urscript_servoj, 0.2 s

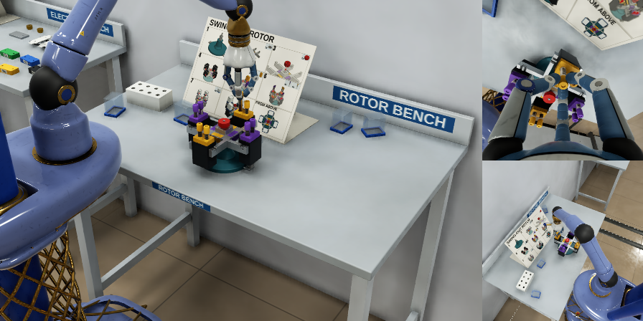R joints 7 35 -27 90 18 58 52, 513 -225 171, 1 -1 -100, -2 -100 0, 11, tips 0 -12 146, 12 7 146, -12 7 146. Torso joints 593. Base. Camera -783 -1144 943, 69 49 -53, 57 -82 -1
servoj([0.1240, 0.6175, -0.4797, 1.5744, 0.3175, 1.0199, 0.9001])
rq_move(235)
set_thumb([0.000, -0.012, 0.146])
set_index([0.012, 0.007, 0.146])
set_middle([-0.012, 0.007, 0.146])
set_torso([0.593])
set_base([0.000, 0.000, 0.0000])

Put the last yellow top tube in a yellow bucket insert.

servoj([0.1292, 0.6335, -0.4719, 1.5952, 0.3284, 0.9819, 0.8904])
rq_move(255)
set_thumb([0.000, -0.006, 0.143])
set_index([0.003, 0.002, 0.141])
set_middle([-0.004, 0.002, 0.142])
set_base([0.000, 0.000, -0.0001])
